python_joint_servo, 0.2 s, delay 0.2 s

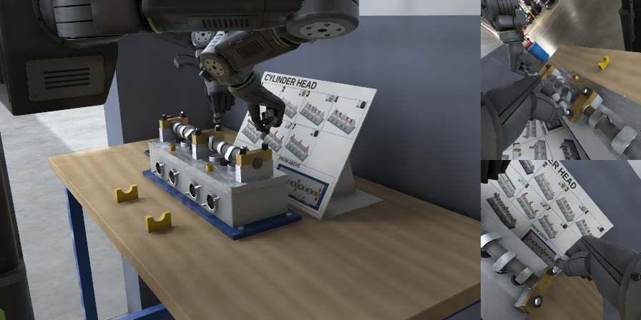R joints 93 42 -113 134 37 -76 99, 427 -96 185, 1 0 -100, 100 8 1, 0, tips 24 53 95, 15 36 100, 6 38 53, -8 36 47, -18 35 43. L joints 92 47 -109 108 119 -50 -61, 424 100 187, 0 0 -100, 26 97 0, 0, tips 9 -37 102, 14 -43 102, 6 -38 53, -8 -36 47, -18 -35 43. Torso joints 832. Base. Camera -123 -907 442, 49 82 -30, 85 -53 -3
right.servo_j([1.616, 0.733, -1.976, 2.337, 0.646, -1.331, 1.736])
right.gripper.move(0.000)
right.move_thumb(0.024, 0.053, 0.095)
right.move_index(0.015, 0.036, 0.100)
right.move_middle(0.006, 0.038, 0.053)
right.move_ring(-0.008, 0.036, 0.047)
right.move_little(-0.018, 0.035, 0.043)
left.servo_j([1.612, 0.828, -1.906, 1.886, 2.078, -0.868, -1.060])
left.gripper.move(0.000)
left.move_thumb(0.009, -0.037, 0.102)
left.move_index(0.014, -0.043, 0.102)
left.move_middle(0.006, -0.038, 0.053)
left.move_ring(-0.008, -0.036, 0.047)
left.move_little(-0.018, -0.035, 0.043)
torso.move(0.832)
base.move(0.000, 0.000, 0.000)

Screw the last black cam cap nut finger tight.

right.servo_j([1.667, 0.731, -2.013, 2.348, 0.675, -1.311, 1.752])
right.gripper.move(0.015)
right.move_thumb(0.014, 0.021, 0.105)
right.move_index(0.012, 0.058, 0.105)
right.move_middle(0.006, 0.037, 0.059)
right.move_ring(-0.008, 0.034, 0.052)
right.move_little(-0.017, 0.033, 0.049)
left.servo_j([1.618, 0.825, -1.899, 1.881, 2.083, -0.879, -1.056])
left.gripper.move(0.015)
left.move_thumb(0.013, -0.020, 0.104)
left.move_index(0.013, -0.059, 0.105)
left.move_middle(0.006, -0.036, 0.060)
left.move_ring(-0.008, -0.035, 0.052)
left.move_little(-0.018, -0.033, 0.047)
torso.move(0.831)
base.move(0.000, 0.000, 0.001)
